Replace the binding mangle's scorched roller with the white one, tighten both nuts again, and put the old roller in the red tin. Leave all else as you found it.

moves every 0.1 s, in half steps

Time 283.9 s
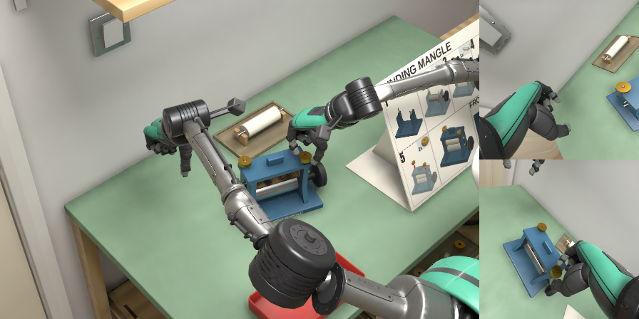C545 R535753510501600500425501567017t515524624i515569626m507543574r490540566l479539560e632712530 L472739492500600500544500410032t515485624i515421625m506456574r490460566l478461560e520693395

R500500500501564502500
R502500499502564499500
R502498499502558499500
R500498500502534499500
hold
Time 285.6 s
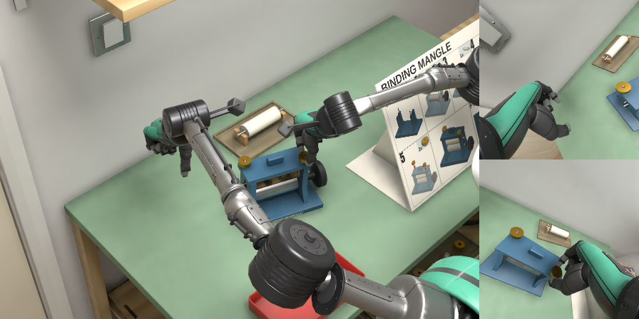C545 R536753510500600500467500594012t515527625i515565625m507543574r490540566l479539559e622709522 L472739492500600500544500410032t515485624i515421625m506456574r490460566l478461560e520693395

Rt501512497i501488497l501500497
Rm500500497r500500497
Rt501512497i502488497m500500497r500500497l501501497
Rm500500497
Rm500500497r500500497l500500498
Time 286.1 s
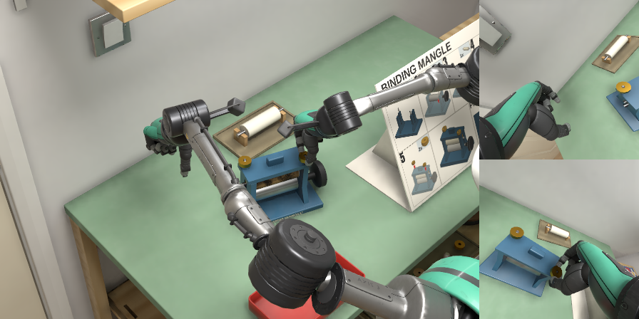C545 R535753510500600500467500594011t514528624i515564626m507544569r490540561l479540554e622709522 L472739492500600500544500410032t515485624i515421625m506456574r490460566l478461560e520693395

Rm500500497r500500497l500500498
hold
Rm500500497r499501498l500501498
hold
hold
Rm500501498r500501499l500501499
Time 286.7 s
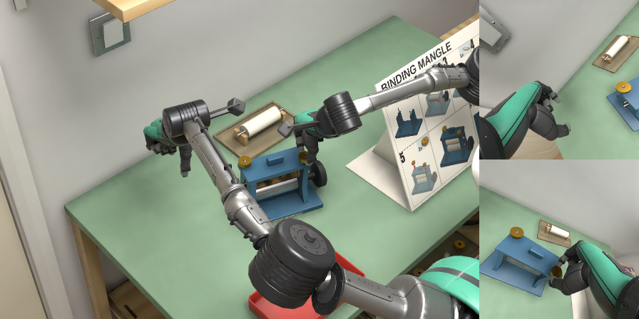C545 R535753510500600501467500594012t514528624i515564626m507544563r490542557l478541551e622709522 L472739492500600500544500410032t515485624i515421625m506456574r490460566l478461560e520693395

hold
hold
Rr500501499
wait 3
R502498499500498500500
R502498499500486500500
R500498500500474500500
R500500500500468500500
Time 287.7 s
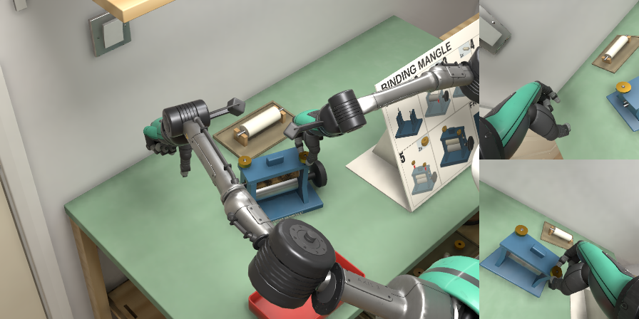C545 R535753510500600501456500590012t515528624i515564626m507545563r490542556l478541551e623710524 L472739492500600500544500410032t515485624i515421625m506456574r490460566l478461560e520693395

R502498499500468500500
R502498499500468500500
R500500500500468500500
R500498500498468501500
R500498500498470501500
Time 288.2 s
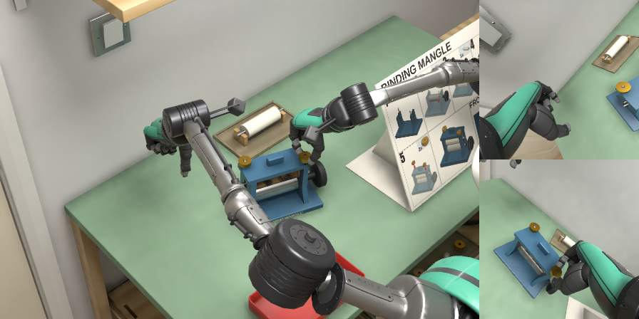C545 R536753510500600501432500573011t516528624i515564626m507545563r490542556l478541551e630711528 L472739492500600500544500410032t515485624i515421625m506456574r490460566l478461560e520693395

R500500500500470500500
R500500500500468500500
R500498500500468500500
R500498500498468501500
R500500500498468501500
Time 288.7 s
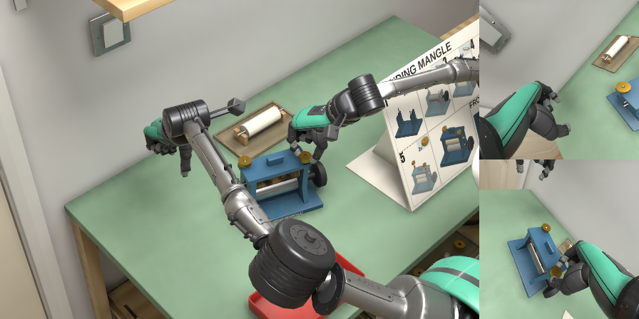C545 R535753510500600500414500550012t516528624i515564626m507545563r490542556l478541551e635713531 L472739492500600500544500410032t515485624i515421625m506456574r490460566l478461560e520693395

R502500499499468498500t499512497
R502498499500468500500
R500498500500468500500
R500498500500468500500
R500500500500472500500
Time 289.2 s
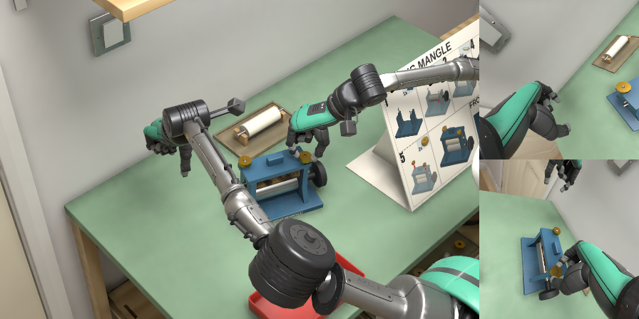C545 R535753510500600501403500523011t516528624i515564626m507545563r490542556l478541551e638716534 L472739492500600500544500410032t515485624i515421625m506456574r490460566l478461560e520693395

R500500500498484501500
hold
Rt498511497
hold
Rt498508498i501492498
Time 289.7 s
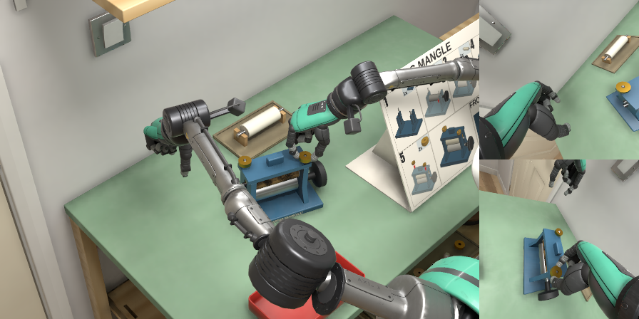C545 R535753510500600500402500519012t515528624i515564626m507545563r490542556l478541551e639717534 L472739492500600500544500410032t515485624i515421625m506456574r490460566l478461560e520693395

Rt500502499i500498499
Rt501500500i500501500
Rt501499500i500501500
Rt500498500i500502500
Rt500498500i500502500
Rt500498500i500503500
Rt500499500m500499503r500499502l500499501
Rm500499507r500499504l500499503
Rm500498507r500497505l501497504
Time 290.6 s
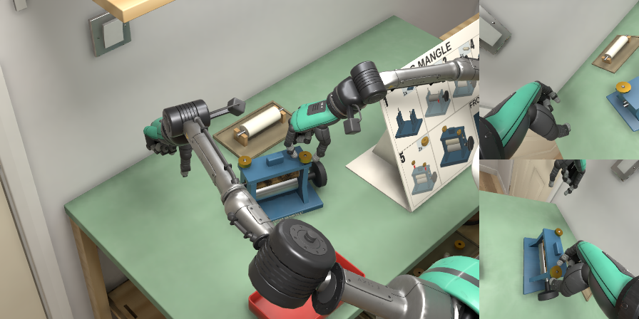C545 R535753510500600500402500519017t515524624i515569626m507543568r490541559l478540553e639717534 L472739492500600500544500410032t515485624i515421625m506456574r490460566l478461560e520693395

Rt500501500m499500506r500499506l501499505
Rm499500505
Rm499501503r500501503l500500503
Rr500500502
Rm500501501r500500502l500500502
hold
Rm500500501
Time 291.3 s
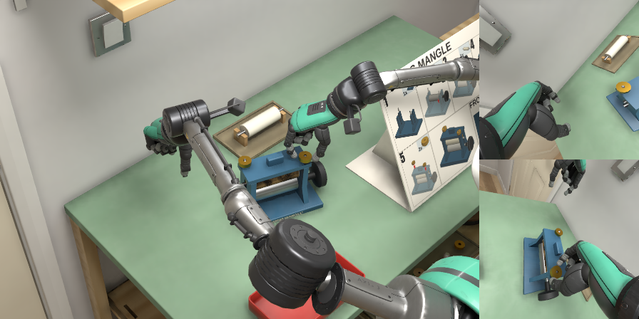C545 R535753510500600500402500519017t515525624i515570626m506544574r490540566l479539559e639717534 L472739492500600500544500410032t515485624i515421625m506456574r490460566l478461560e520693395

hold
hold
R502498499500506500500
R502498499500528500500
R500500500500550500500
R499500498500562500500
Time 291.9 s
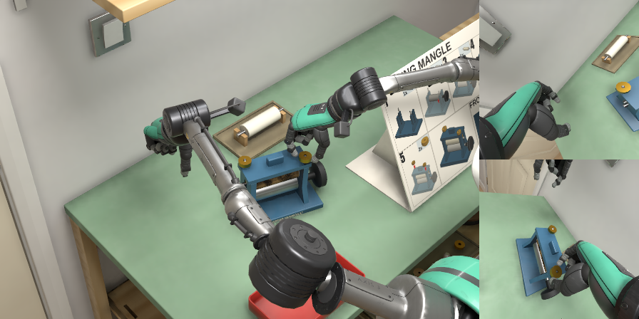C545 R536753510500600500410500543017t515525624i515570626m506543574r490540566l479539559e637715533 L472739492500600500544500410032t515485624i515421625m506456574r490460566l478461560e520693395

R501498497502564499500
R501498497502564499500
R500500500502562499500
R500500500502564499500
R500498500500564500500
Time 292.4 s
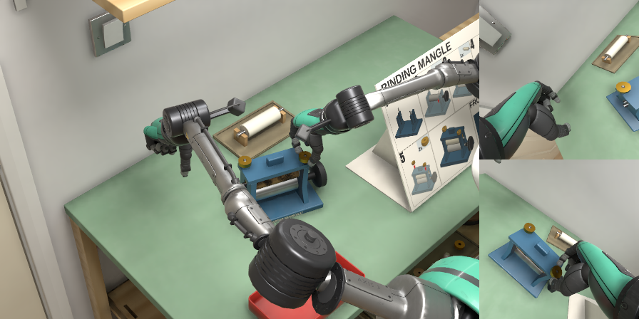C545 R536753510500600500448500586017t515525624i515570626m506543574r490540566l479539559e627710527 L472739492500600500544500410032t515485624i515421625m506456574r490460566l478461560e520693395

R500498500501558502500
R502500499502534499500
R502500499502512499500
hold
hold
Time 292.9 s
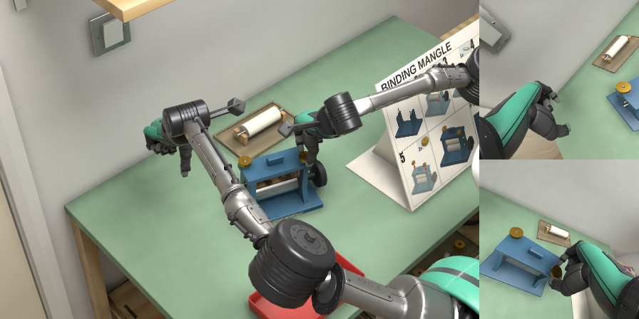C545 R536753510500600501468499595017t515525624i515570626m506543574r490540566l479539559e622709522 L472739492500600500544500410032t515485624i515421625m506456574r490460566l478461560e520693395

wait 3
Rt500503500i500496500
Rt500505500i500494500
Ri500494500
Rt500501499i500498499
Rt500505498i501494498m500500499r500500499
Rt500510498i501489497m500500497r500500497l500500497
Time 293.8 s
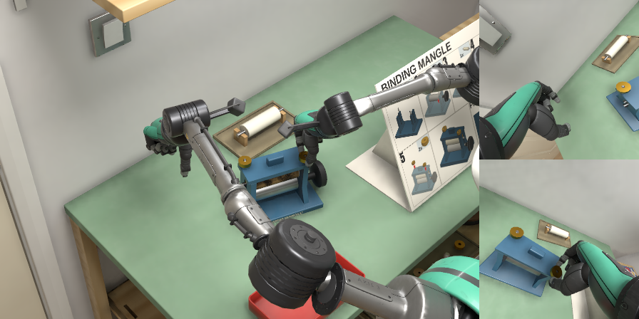C545 R536753510500600501467499595013t515526624i515566625m506543574r490540566l479539559e622709522 L472739492500600500544500410032t515485624i515421625m506456574r490460566l478461560e520693395

Rt501512497i502487496
Ri502488497m500500497r500500497l501500497
Rm500500497r500500497l501501498
Rm500500497l501501498
Rm500500497r500500497l500500498
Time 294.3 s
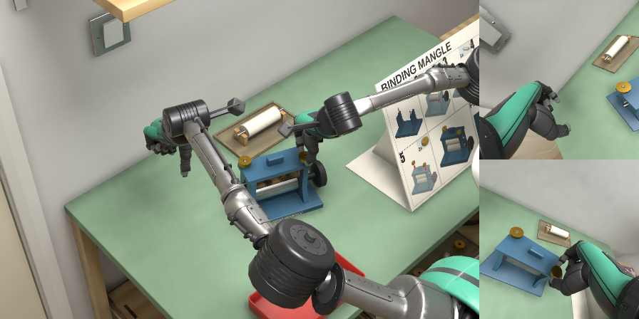C545 R536753510500600501467499595012t516527624i516565625m506544569r490540561l479540555e622709522 L472739492500600500544500410032t515485624i515421625m506456574r490460566l478461560e520693395

Rt500508499i500492498m500500497l500500498
Rt500505499i500495499m500500497r500501498
Rm500501498l500501499
Rm500501500
Rm500500501
hold
Rt500506499i501493499l500500501
Ri501493498
hold
Rt500507499m500500499
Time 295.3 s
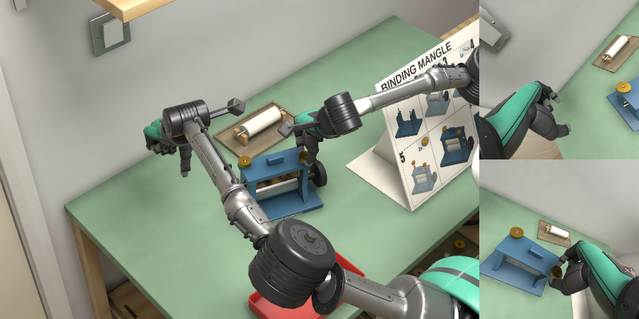C545 R536753510500600501467499595013t515527625i515566625m506544566r490542558l478541553e622709522 L472739492500600500544500410032t515485624i515421625m506456574r490460566l478461560e520693395

Rr499501500l500500499
Rt500507498r499501499
Ri501492498m500501499
Rt500508498
hold
R502498499500494500500m500500499r500501499l500501499
R500498500500472500500i501491498
R500498500500450500500m500500499
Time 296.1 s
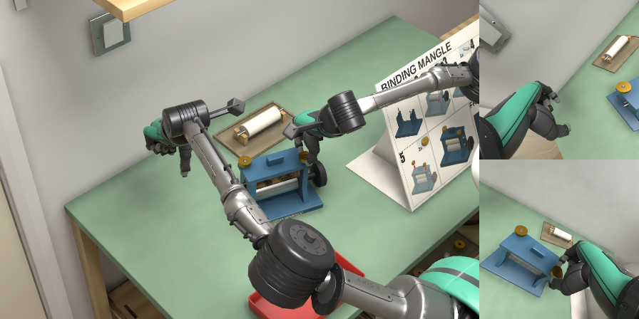C545 R535753510500600501455499589013t516527624i515565625m506545564r490543557l478542552e623709524 L471739492500600500544500410032t515485624i515421625m506456574r490460566l478461560e520693395

R503498501500438500500t500508498r500500499
R503498501500436500500t500510498i501491498
R503500501498436501500t499511497i501490497m500500499l501500499
R502500499497436499500i501489497
R500498500499436498500i502489497
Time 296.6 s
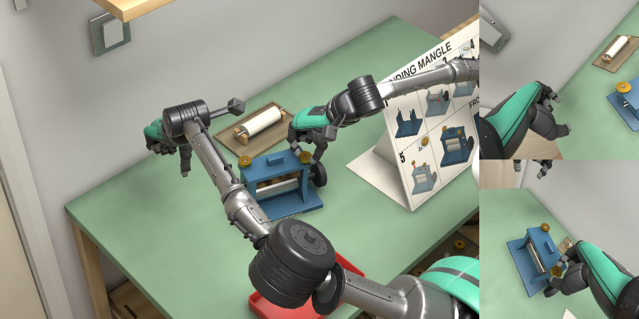C545 R536753510501600500414500550011t516529624i515565625m506545563r490543556l478542551e634713531 L472739492500600500544500410032t515485624i515421625m506456574r490460566l478461560e520693395

R500498500500436500500i502488497
R500500500498442501500
R500498500498464501500
hold
hold
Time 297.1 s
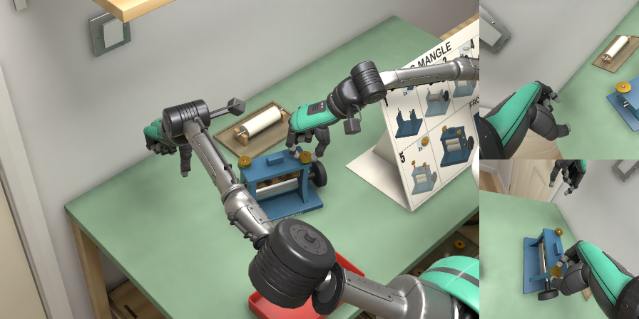C545 R535753510500600500402500519012t516528624i515564625m506545563r490543556l478542551e639717534 L472739492500600500544500410032t515485624i515421625m506456574r490460566l478461560e520693395

R500498500500500500500
hold
hold
hold
R502496499
hold
R500494500
hold
R502498499
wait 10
R500498500
hold
hold
hold
hold
hold
Rt500508498i501493498
Rt500502500i500498500
Rt500499500i500501500
Rt500499500i500501500
Rt500498500i500502500
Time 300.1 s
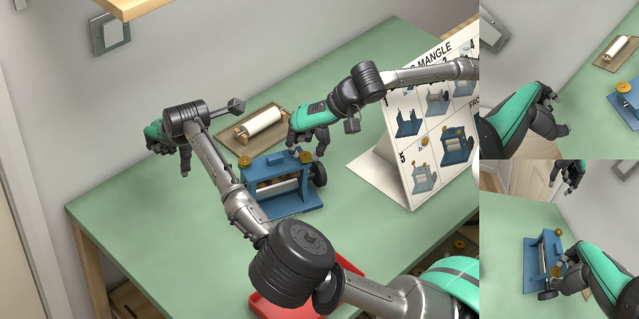C545 R535752510500600500402500519015t516526624i515566626m506545563r490543556l478542551e639717534 L472739492500600500544500410032t515485624i515421625m506456574r490460566l478461560e520693395

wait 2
Ri500502500m500499503r500499502l500499502
Rt499500500m500499506r500497504l500499503
Rr500498506l501497504
Rm500501505r500499504l501499505
Rm500501504l500500503
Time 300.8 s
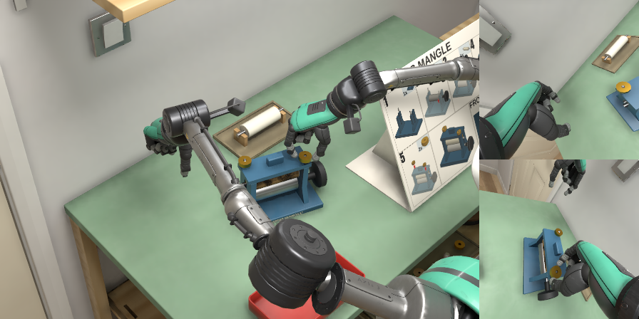C545 R535752510500600500402500519017t515525624i515569626m506544569r490540562l479539556e639717534 L472739492500600500544500410032t515485624i515421625m506456574r490460566l478461560e520693395

Rr500500502l500500503
Rm500500502r500500502
Rm500500502r500500502
Rr500500502l500500501
Rm500500502r500500502l500500501
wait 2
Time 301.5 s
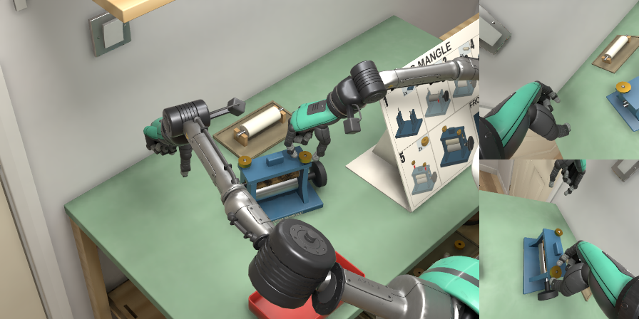C545 R535752510500600500402500519017t515525624i515569626m507544574r490540566l479539559e639717534 L472739492500600500544500410032t515485624i515421625m506456574r490460566l478461560e520693395

R500500500500506500500
R502500499500528500500
R502500499500550500500
R501498497500562500500
R499498498502564499500
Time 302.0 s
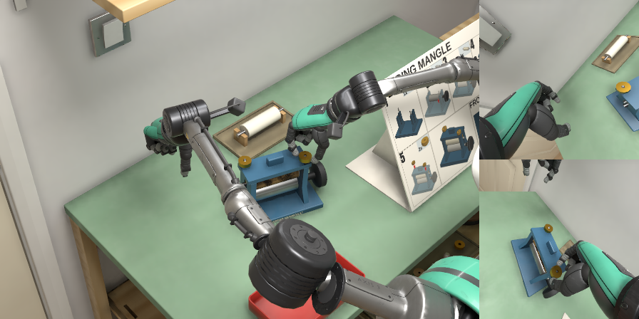C545 R536752510500600500415501553017t515525624i515569626m507544574r490540566l479539559e636714532 L472739492500600500544500410032t515485624i515421625m506456574r490460566l478461560e520693395

R499500498502564499500
R500500500500564500500
R500498500501564502500
R502498499502564499500
R502500499502558499500
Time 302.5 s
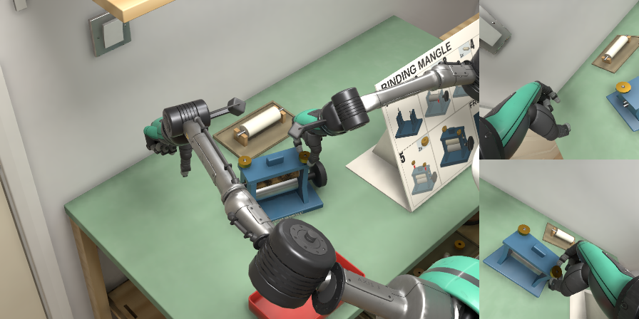C545 R536752510500600500458500591017t515525624i515569626m507544574r490540566l479539559e625710525 L472739492500600500544500410032t515485624i515421625m506456574r490460566l478461560e520693395

R500500500502534499500
hold
hold
R502498499500500500500
hold
hold
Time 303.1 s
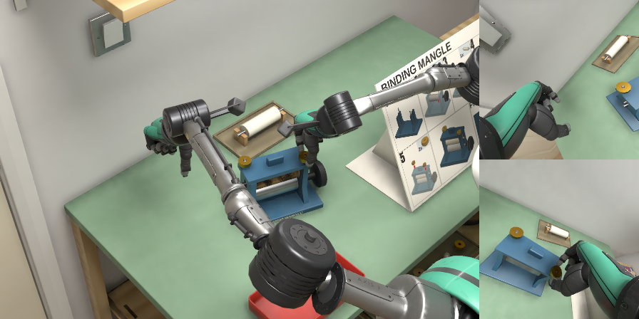C545 R536752510500600501467500595017t515525624i515569626m507544574r490540566l479539559e621709522 L472739492500600500544500410032t515485624i515421625m506456574r490460566l478461560e520693395

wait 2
Rt500503500i500495500
Rt500505500i500493500
Rt500505500i500493500
Rt500502500i500496499
Rt500506498i501492497m500499499r500500499l500500499
Rt501511497i502488496m500500497r500500497l501500497
Rt501512497i502487496
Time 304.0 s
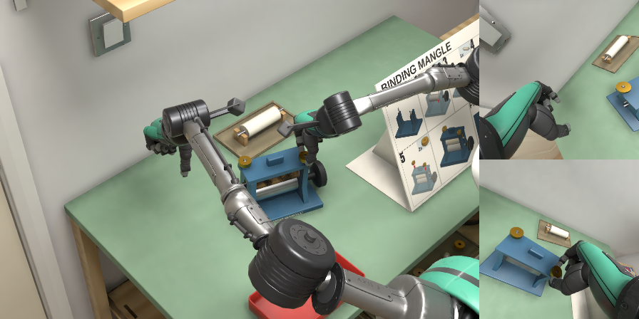C545 R535753510500600501467500595013t515527624i515565626m507544573r490540565l479539558e621709522 L472739492500600500544500410032t515485624i515421625m506456574r490460566l478461560e520693395

Rm500500497r500500497l501501497
Rm500500497r500500497l501500498
Rm500500497l500500498
Rm500500497r500500497l500500498
hold
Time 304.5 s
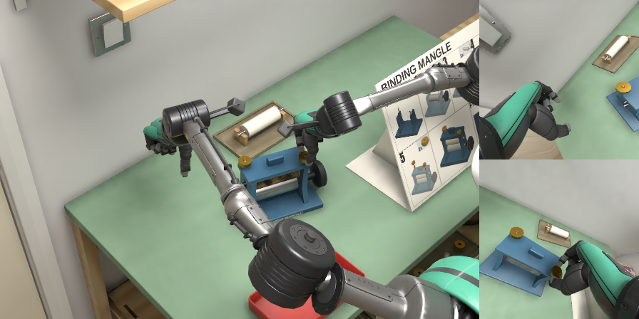C545 R535753510500600500467500595012t515527624i515565625m507544567r490540560l479540554e621709522 L472739492500600500544500410032t515485624i515421625m506456574r490460566l478461560e520693395

Rm500500497r500501497l500501498
hold
Rm500500497r500501498l500501498
hold
hold
Rm500501499r500501499l500501499
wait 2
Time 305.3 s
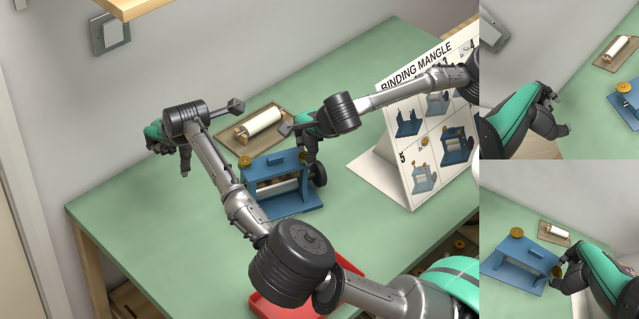C545 R535753510500600500467500595013t515527624i515565625m507545563r490542556l478542551e621709522 L472739492500600500544500410032t515485624i515421625m506456574r490460566l478461560e520693395

R502500499500494500500r499502499
R502500499500472500500
R502498499500450500500
R503498501500438500500
R501500502500436500500
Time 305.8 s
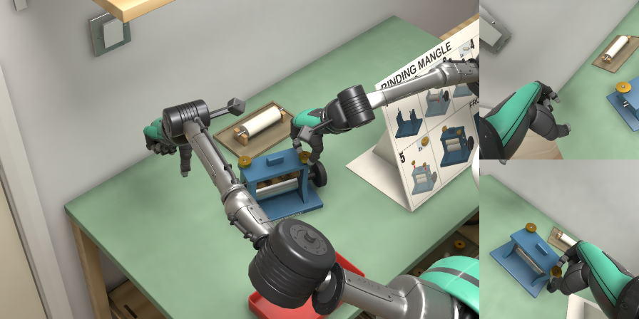C545 R536753510501600501436500577012t516528624i515565625m507545563r490543556l478542551e628710527 L472739492500600500544500410032t515485624i515421625m506456574r490460566l478461560e520693395

R500500500498436501500
R502498499497436499500
R502498499497436499500
R500500500500436500500
R502500499500442500500t498510497
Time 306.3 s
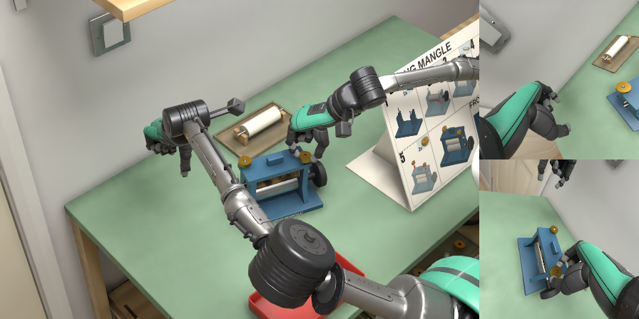C545 R536753510501600501404501529012t517528624i515565625m507545563r490543556l478542551e637715533 L472739492500600500544500410032t515485624i515421625m506456574r490460566l478461560e520693395

R502498499498466501500
R500498500498488501500
hold
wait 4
R500496500
hold
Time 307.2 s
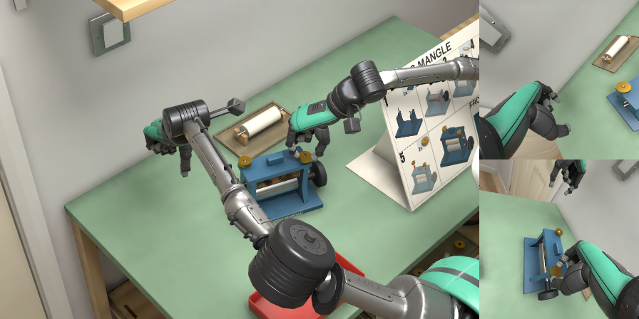C545 R535752510501600500402501519012t516528624i515565625m507545563r490543556l478542551e639717534 L472739492500600500544500410032t515485624i515421625m506456574r490460566l478461560e520693395

R502494499
hold
R502498499
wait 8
Rt501510498
hold
hold
hold
R500500500
hold
hold
hold
Rt500507498i501492498
Rt500502500i500498500
Rt500499500i500501500
Rt500499500i500501500
Rt500498500i500502500
Rt500498500
hold
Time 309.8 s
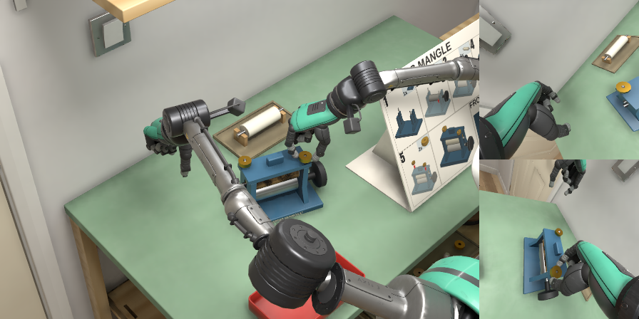C545 R535753510501600500402501519016t515525625i515567626m507545563r490543556l478542551e639717534 L472739492500600500544500410032t515485624i515421625m506456574r490460566l478461560e520693395

Ri500501500m500499503r500498502l500499502
Rm500499506r500499504l500499503
Ri500501500r500498507l501498506
Rm500498505l500499504
Rm499498504r500500504
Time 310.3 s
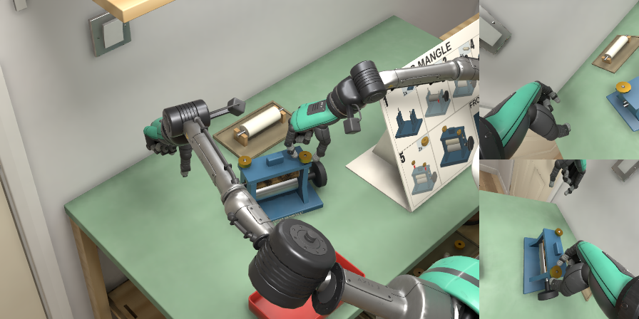C545 R535753510501600500402501519016t515524625i515569626m507543570r490541563l478540556e639717534 L472739492500600500544500410032t515485624i515421625m506456574r490460566l478461560e520693395

Rr500500502l500500502
Rm500500502r500500502
Rt500501500
Rm500501502r500500502l501500501
Rr500499501
hold
Rm500501501l500499501
hold
R500498500500508500500
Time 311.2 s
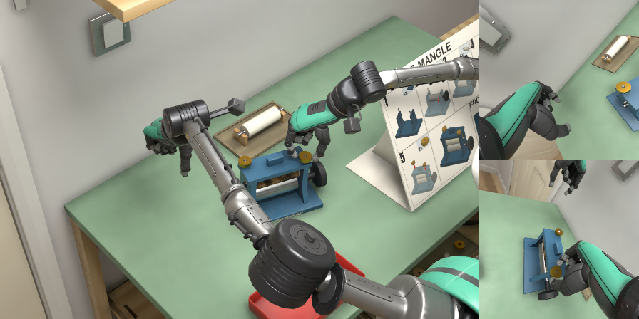C545 R535752510501600500402501519016t516525625i515569626m506543574r490540566l479539559e639717534 L472739492500600500544500410032t515485624i515421625m506456574r490460566l478461560e520693395

R500498500500530500500
R502500499500552500500
R501500497500562500500
R499498498502564499500
R500498500502564499500
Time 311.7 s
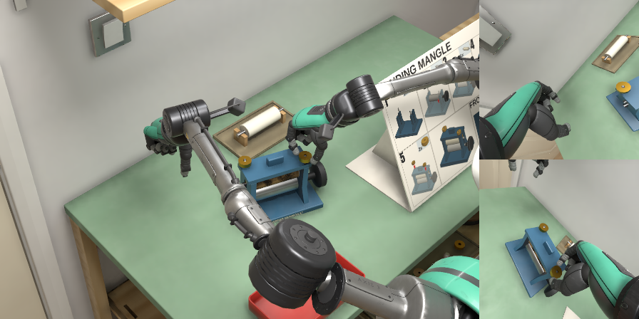C545 R535752510501600500422501563016t515525625i515569626m506543574r490540566l478539559e634712531 L472739492500600500544500410032t515485624i515421625m506456574r490460566l478461560e520693395

R500500500502564499500
R500500500503564501500
R499498498500564500500
R501498497500556500500
R502500499502532499500
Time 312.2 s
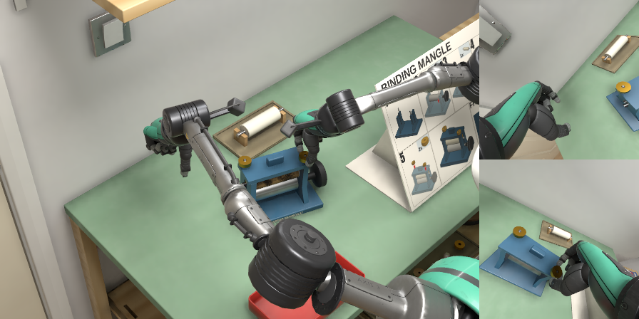C545 R535752510500600500466500594016t515525625i515569626m506543574r490540566l478539559e623709523 L472739492500600500544500410032t515485624i515421625m506456574r490460566l478461560e520693395

hold
hold
R500498500500500500500
hold
hold
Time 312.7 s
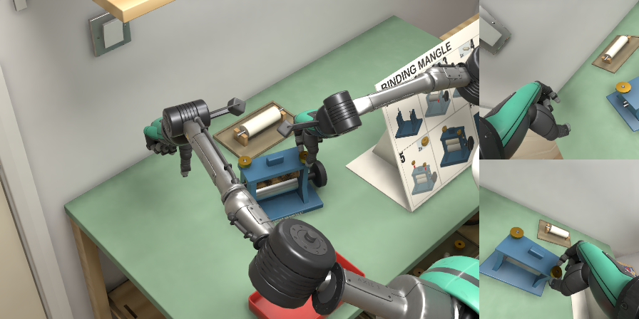C545 R535752510500600500468500595016t515525625i515569626m506543574r490540566l478539559e621709522 L472739492500600500544500410032t515485624i515421625m506456574r490460566l478461560e520693395

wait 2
Rt499504500i500495500
Rt499505500i500494500
Rt500505500i501494500
Rt500504499i500495499
Rt500508497i501491497m500500498r500501498l500501498
Rt501512497i502487496m500500497r500500497l501500497
Rt501512497m500500497l501501497
